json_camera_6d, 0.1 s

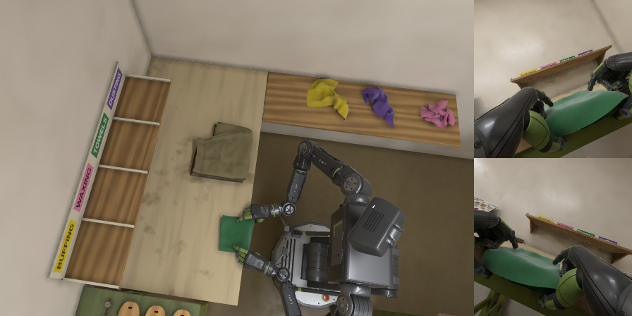R 34 310 1662, -75 49 44, -63 -36 -69, 45, tips 15 6 124, 15 88 126, 7 44 74, -10 40 66, -21 39 59. L 18 424 1618, -64 -26 72, 63 37 69, 45, tips 15 -6 124, 15 -87 125, 6 -44 74, -10 -40 66, -21 -39 60. Base. Camera 2457, 1 -36 -93
{"right": {"position": [0.034, 0.310, 1.662], "rotation": [0.182, 0.794, -0.580, -0.633, -0.357, -0.687], "gripper": 0.045, "thumb": [0.015, 0.006, 0.124], "index": [0.015, 0.088, 0.126], "middle": [0.007, 0.044, 0.074], "ring": [-0.010, 0.040, 0.066], "little": [-0.021, 0.039, 0.059]}, "left": {"position": [0.018, 0.424, 1.618], "rotation": [0.443, -0.893, 0.071, 0.628, 0.366, 0.687], "gripper": 0.045, "thumb": [0.015, -0.006, 0.124], "index": [0.015, -0.087, 0.125], "middle": [0.006, -0.044, 0.074], "ring": [-0.010, -0.040, 0.066], "little": [-0.021, -0.039, 0.060]}, "base": [0.000, 0.000, 0.000]}

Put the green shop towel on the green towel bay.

{"right": {"position": [0.038, 0.308, 1.659], "rotation": [0.184, 0.789, -0.586, -0.628, -0.365, -0.688], "gripper": 0.045, "thumb": [0.015, 0.007, 0.124], "index": [0.015, 0.087, 0.125], "middle": [0.007, 0.043, 0.073], "ring": [-0.010, 0.040, 0.066], "little": [-0.021, 0.039, 0.059]}, "left": {"position": [0.021, 0.425, 1.614], "rotation": [0.441, -0.896, 0.059, 0.635, 0.358, 0.685], "gripper": 0.044, "thumb": [0.015, -0.006, 0.124], "index": [0.015, -0.088, 0.125], "middle": [0.006, -0.044, 0.074], "ring": [-0.010, -0.040, 0.066], "little": [-0.020, -0.039, 0.060]}, "base": [0.000, 0.000, 0.000]}
